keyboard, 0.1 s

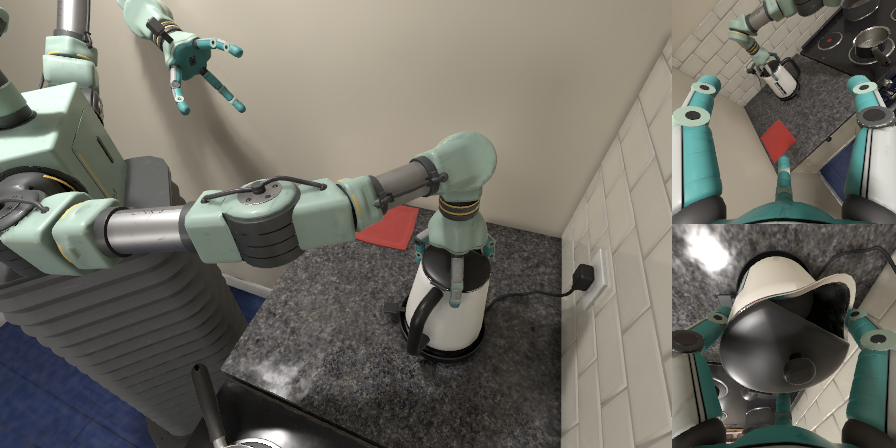R 171 536 391, 8 99 -8, 75 -11 -65, 116, tips 0 -68 147, 59 33 147, -54 30 147. L -250 283 672, 66 42 -63, -71 4 -71, 142, tips 0 82 147, 71 -41 147, -71 -41 147. Camera 727, -6 71 71, 100 8 0

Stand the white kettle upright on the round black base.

R> z4 thumb 0 -1 0 index 1 1 0 middle -1 1 0
